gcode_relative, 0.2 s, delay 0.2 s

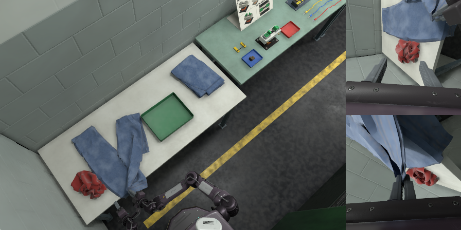R 570 180 95, 89 17 -42, -40 72 -56, 3. L 518 288 248, 82 -1 -57, -57 0 -82, 66. Base. Camera 211 113 2206, 27 -24 -93, -64 -77 1

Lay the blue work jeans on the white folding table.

T1 G91 G1 X0.3 Y10.2 Z-16.5 A-6.1 B-1.2 C3.5 S0.0
